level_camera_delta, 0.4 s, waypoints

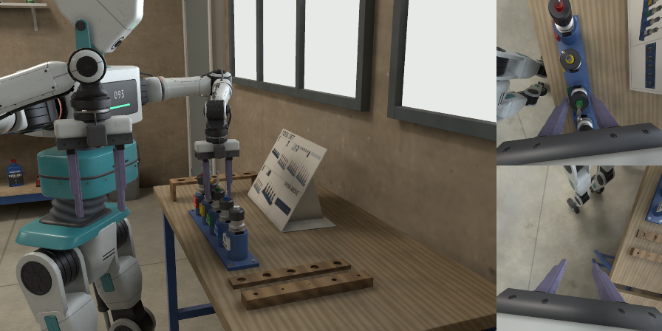R -279 287 855, 0 100 0, 91 0 42, 64. L -98 439 1426, 0 100 0, 96 0 28, 54. Base. Camera 580, 0 24 97, 100 1 0

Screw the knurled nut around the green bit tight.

R500500500501499500500 L501500501500433500500 B500500500
